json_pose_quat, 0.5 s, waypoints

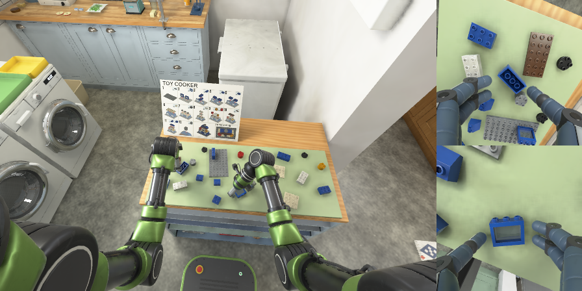R 450 -66 34, 0 -1 -100, 58 -81 1, 66, tips 0 -42 145, 12 41 146, -12 41 147. L 535 237 107, 0 0 -100, 97 23 0, 50, tips 0 34 146, 12 -33 147, -12 -33 146. Base. Camera 105 7 902, 56 5 -83, 9 -100 0
{"right": {"position": [0.450, -0.066, 0.034], "rotation": [0.004, 0.952, 0.307, -0.001], "gripper": 0.066, "thumb": [0.000, -0.042, 0.145], "index": [0.012, 0.041, 0.146], "middle": [-0.012, 0.041, 0.147]}, "left": {"position": [0.535, 0.237, 0.107], "rotation": [0.002, 0.621, 0.784, 0.000], "gripper": 0.050, "thumb": [0.000, 0.034, 0.146], "index": [0.012, -0.033, 0.147], "middle": [-0.012, -0.033, 0.146]}, "base": [0.000, 0.000, 0.000]}

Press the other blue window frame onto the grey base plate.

{"right": {"position": [0.450, -0.065, 0.032], "rotation": [0.004, 0.952, 0.307, 0.000], "gripper": 0.055, "thumb": [0.000, -0.037, 0.145], "index": [0.012, 0.036, 0.146], "middle": [-0.012, 0.036, 0.147]}, "left": {"thumb": [0.000, 0.034, 0.145]}}
